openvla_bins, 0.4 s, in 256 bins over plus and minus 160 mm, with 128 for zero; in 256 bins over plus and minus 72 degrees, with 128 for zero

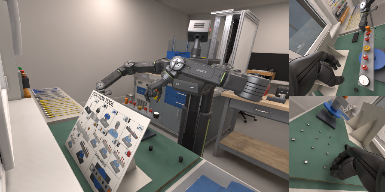R -306 127 1106, -8 96 27, 32 28 -90, 12, tips 13 26 105, 20 50 106, 5 52 106, -8 34 55, -18 33 49. L 43 20 731, -8 95 29, 100 6 6, 25, tips 12 -21 104, 20 -58 106, 5 -58 105, -8 -34 55, -18 -33 50. Base. Camera 1273, 8 -96 -27

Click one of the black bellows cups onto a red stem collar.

129 117 125 128 128 128 0 129 134 127 128 130 127 128 126 126 128 128 125 129 128 127 128 128 128 128 128 128 80 128 128 128 128 128 128 128 128 128 128 128 128 128 128 128 128 128 128
